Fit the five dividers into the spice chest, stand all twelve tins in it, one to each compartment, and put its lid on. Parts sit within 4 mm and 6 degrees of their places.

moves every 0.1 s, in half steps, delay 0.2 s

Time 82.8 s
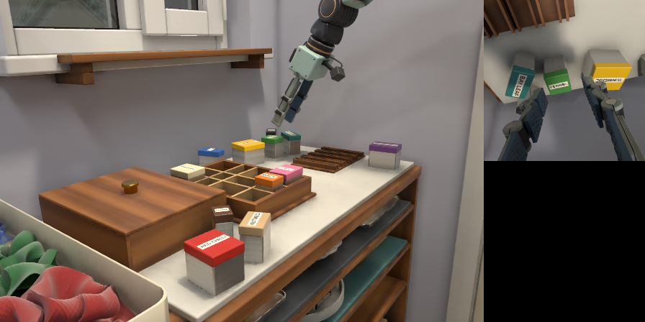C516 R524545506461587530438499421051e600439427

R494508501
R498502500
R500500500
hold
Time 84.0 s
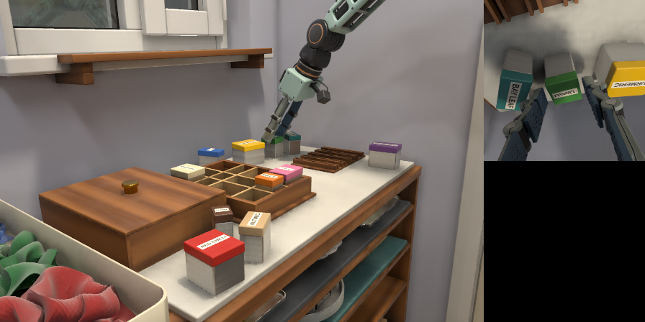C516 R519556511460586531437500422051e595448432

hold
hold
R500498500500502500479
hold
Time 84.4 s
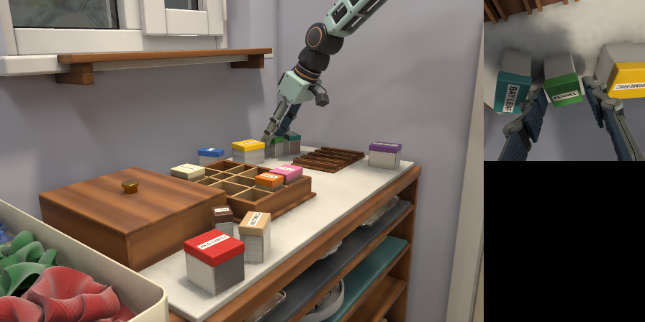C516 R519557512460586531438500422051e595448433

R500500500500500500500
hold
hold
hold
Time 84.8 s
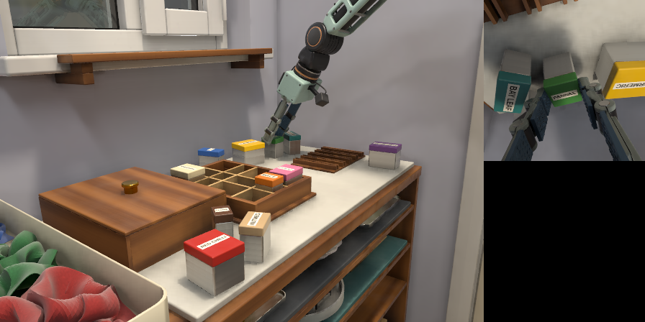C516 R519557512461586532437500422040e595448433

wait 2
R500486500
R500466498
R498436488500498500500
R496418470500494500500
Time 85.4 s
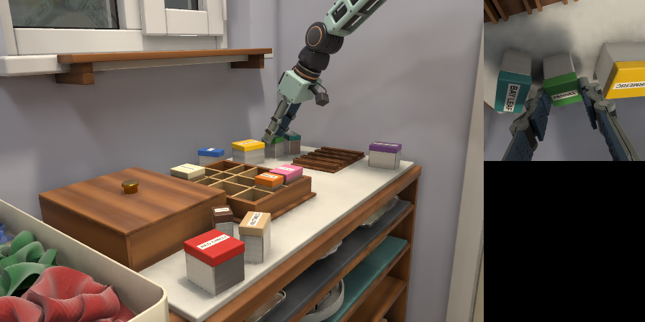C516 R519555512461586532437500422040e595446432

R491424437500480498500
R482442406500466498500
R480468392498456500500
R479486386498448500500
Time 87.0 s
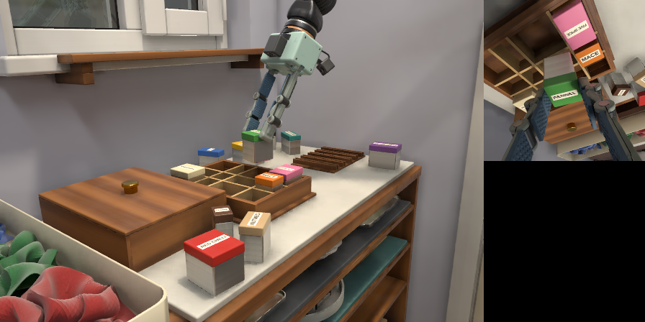C516 R504536428461586468564500423040e608438428

R493512451498486500500
R496512474500492500500
R499508492
hold
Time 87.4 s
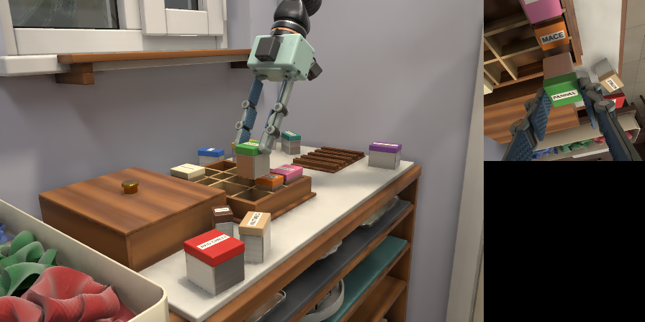C516 R502538413467586462576500435040e604439428

hold
hold
R500510500
R500522500498502500500
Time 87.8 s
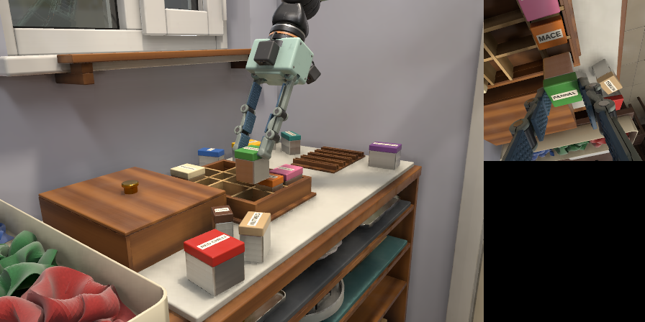C516 R502539413467586461577500436040e603440428

R500528498
R500526500
R500522500
R500522502
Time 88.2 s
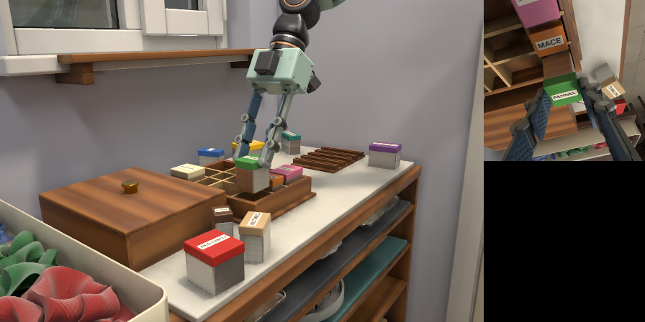C516 R502544413467586461576500435040e602442430

R500526502
R500530500
R500530500
R500526500
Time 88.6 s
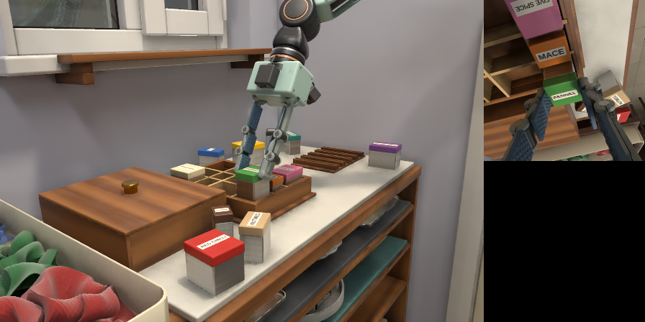C516 R502550413467586461576500435040e601445432

R500516500
R500508500
R500504500
hold
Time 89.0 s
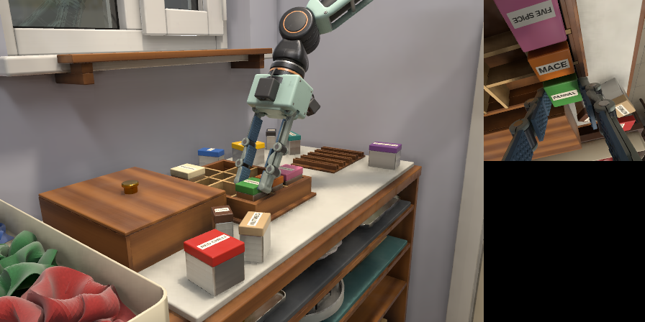C516 R502554413467586461576500435040e599447433

hold
R500500500500500500514
R500500500500500500509
hold
hold
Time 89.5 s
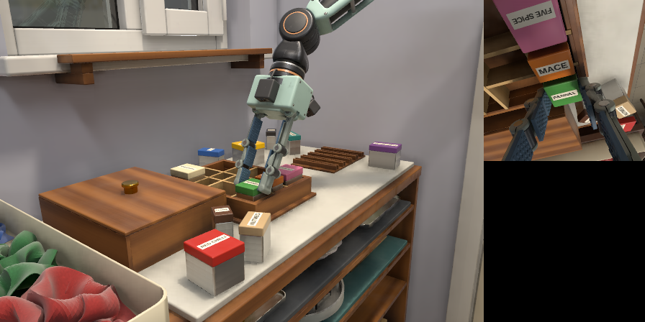C516 R502554413467586461576500435042e599447433

R500498500
R500484500
R501466504
R504442516500502500500
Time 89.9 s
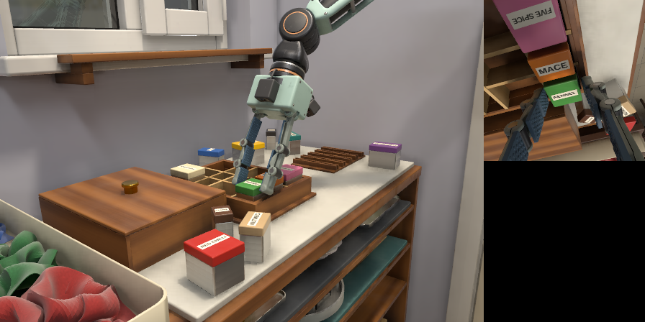C516 R502554413467586461576500435049e600446433

R509426535500506500510
R517440572500514502500
R524468606500520502500
R527488625502526502500
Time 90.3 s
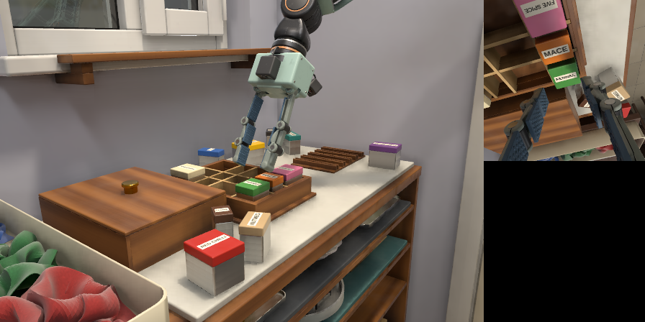C516 R503541418465586463574501432056e606441430

R529496627502530502500
R529500625502534502500
R529502625504536501500
R529502627504538501500
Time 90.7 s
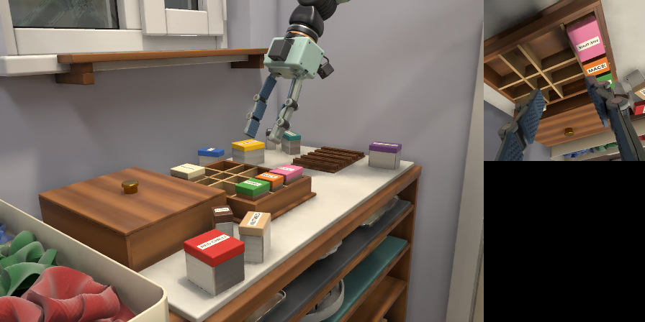C516 R509538445457586472558502419059e614442432

R529500625504538501500
R529500625506540501500
R528500621506538501500
R529500625506538501500
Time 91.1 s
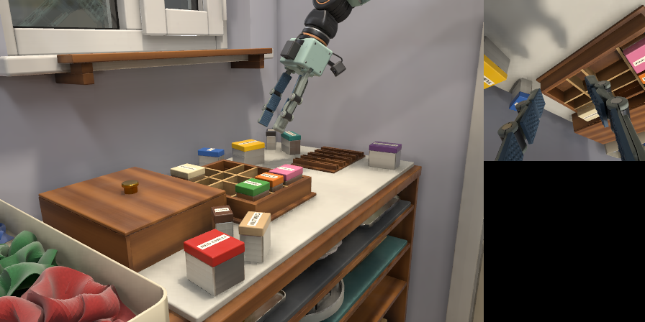C516 R516538473450586487533505406059e617444434

R527502625506538501500
R527502625506536501500
R525502626506532499500e485538524
R520510622506530499500e476550530
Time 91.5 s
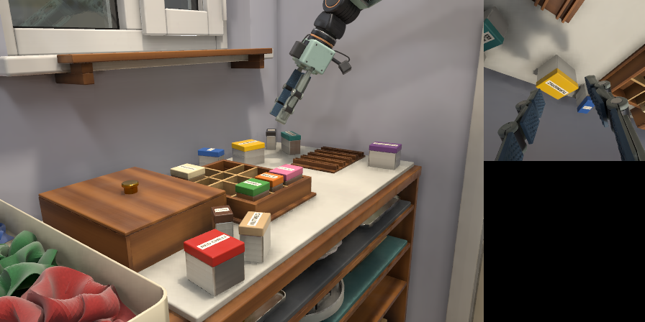C516 R523539500449586504505508400059e615449437

R513520615504526499500
R502532595504518501500
R490540568504512501500
R486534539
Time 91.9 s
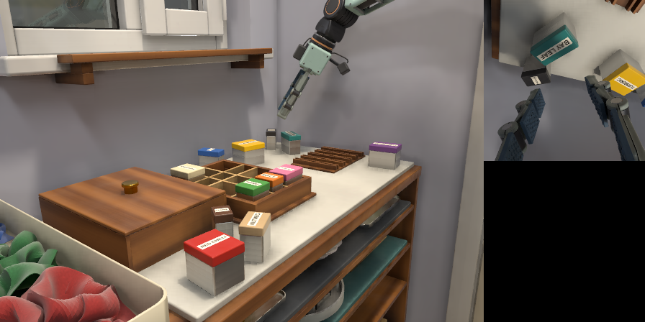C516 R527542526451586516485510402059e609462445

R484526517
hold
R496504501
hold
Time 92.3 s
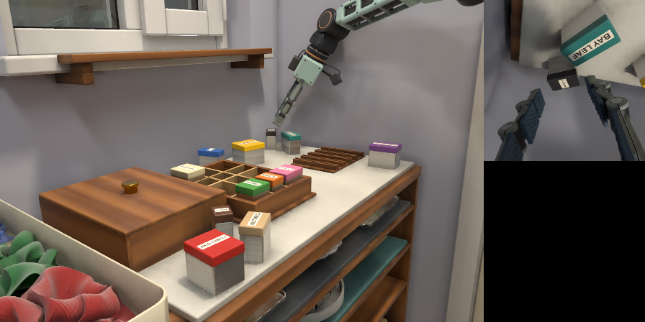C516 R525549533452586519481511402059e604470447

hold
R494514503
R487526506500502500500
R483532507
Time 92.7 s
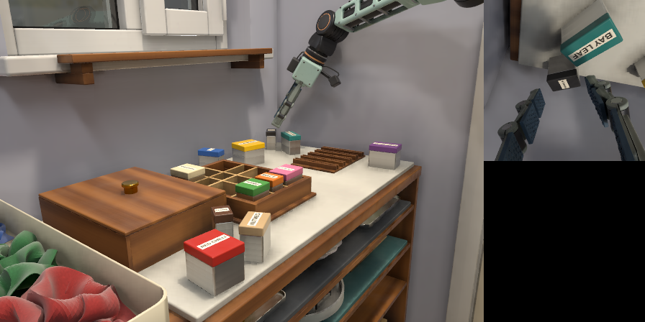C516 R525549534452585520481512403059e604471447

R485526506
R489520506
R492516503
R494508503
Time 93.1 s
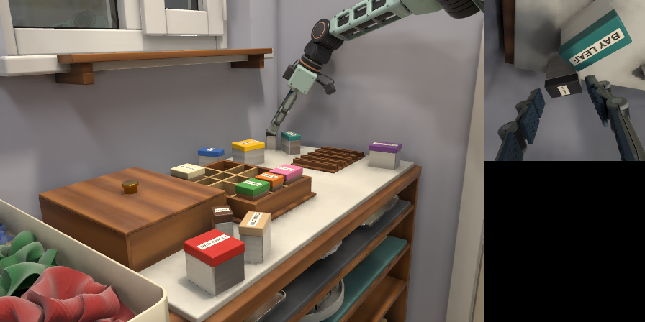C516 R522555535452586520480511403059e600476448

hold
hold
R500500500500500500477
hold
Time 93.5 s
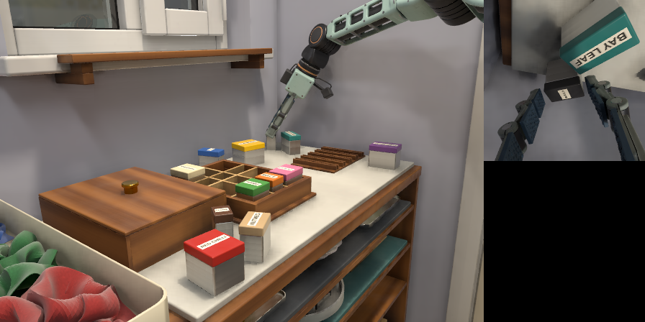C516 R521557535452586520480511403059e599478448

hold
hold
hold
hold
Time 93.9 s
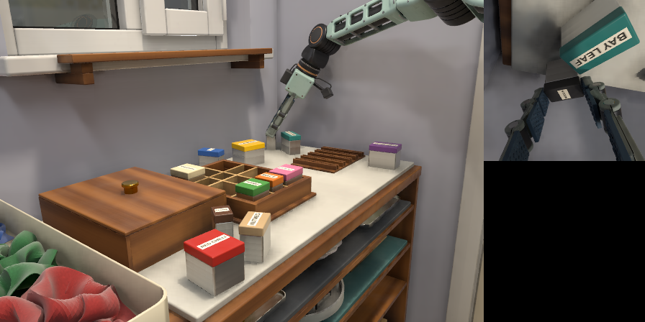C516 R521557535452586520480511403047e599478448

hold
hold
R500486500
R500466500
R504432497
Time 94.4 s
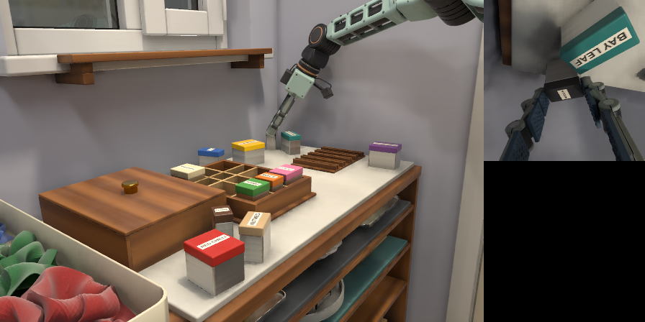C516 R521556535452586520480511403047e599477448

R507412491
R517424463500502500500
R527454435500504500500
R521472414500506500500
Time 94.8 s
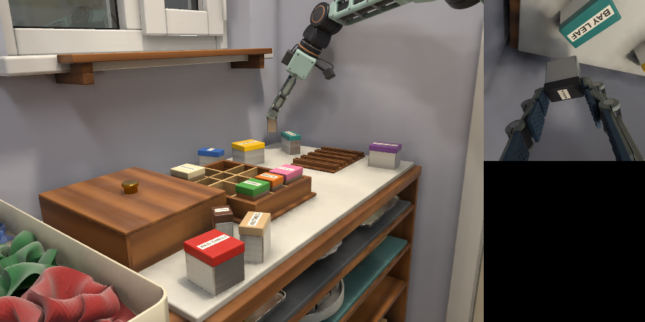C516 R522540532452585520480512403047e603465445

R494482396498510498500
R466494382498514498500
R450498380498518498500
R447500387498518498500
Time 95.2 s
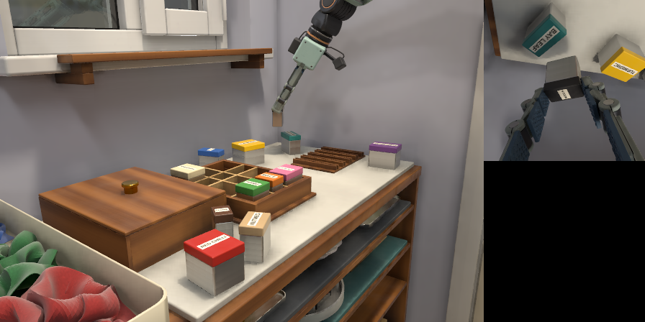C516 R521536510454585525472512405047e608442432

R445500389498520498500
R444498385498522500500
R445498387500522500500
R445500387500522498500
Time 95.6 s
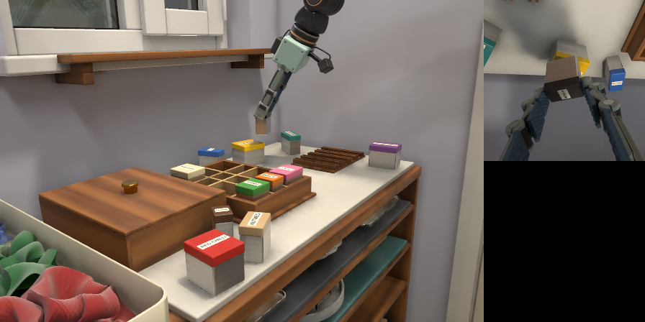C516 R509536486458585531457512410047e595430414

R443498389500522498500
R443498387498522500500
R442500385498520500500
R443500387500518498500
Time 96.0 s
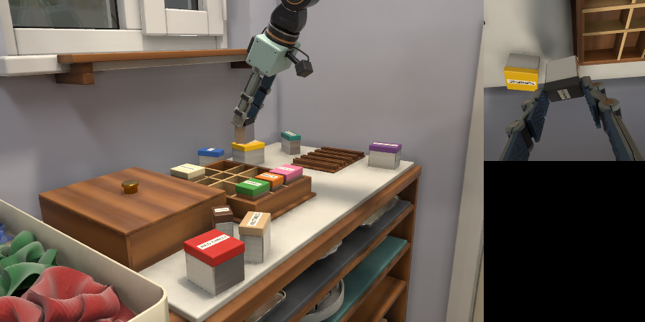C516 R497536461464586537443511418047e581424393

R445502389500518500500
R448504397500516500500
R457508413500510500500
R468510436500506500500
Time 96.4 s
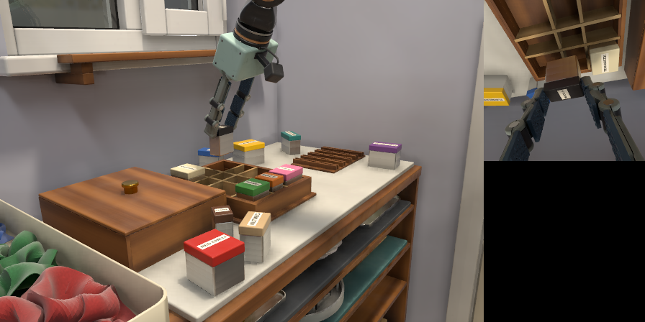C516 R485536438470586542433512427047e571425375

R482514462
R491512483
R495506495
hold
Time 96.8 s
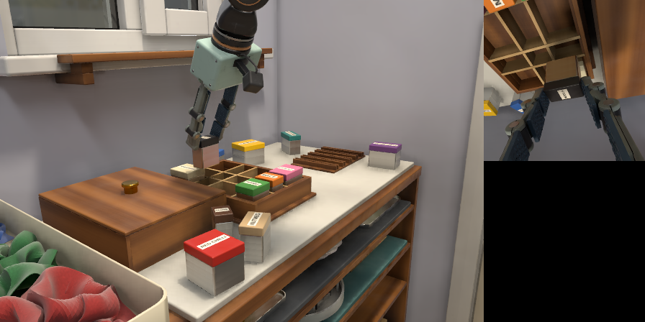C516 R480539429471586543431512429047e567427370

hold
hold
R500512500
R500526498
R500532498
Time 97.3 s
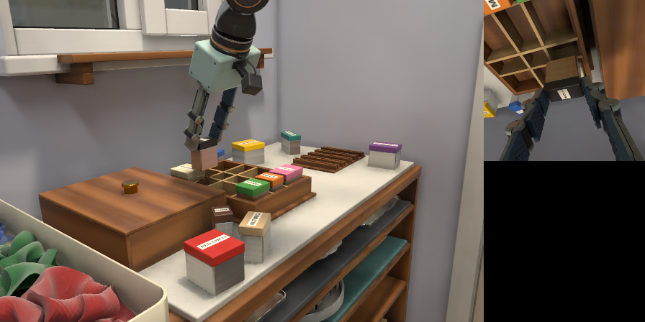C516 R480539428471586542431512428047e566428370

R500526500
R500524502
R500522500
R500526500
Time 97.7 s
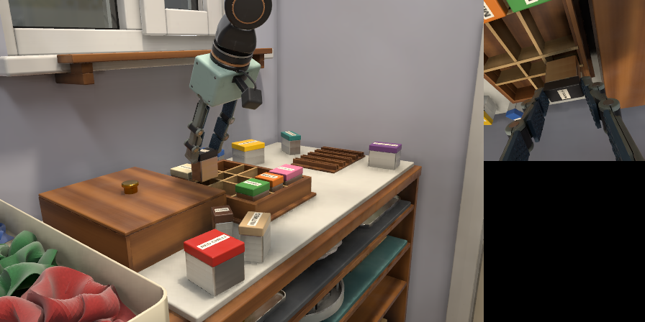C516 R480545428471586542431512428047e563430369

R500530500
R500530500
R500526500
R500518500
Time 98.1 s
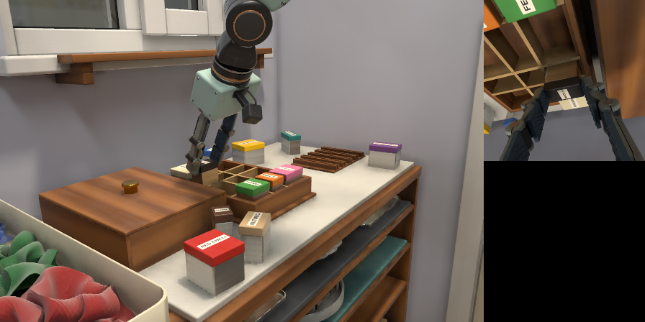C516 R480551428471586542431512428047e559433369

R500508500
hold
hold
R500500500500500500514
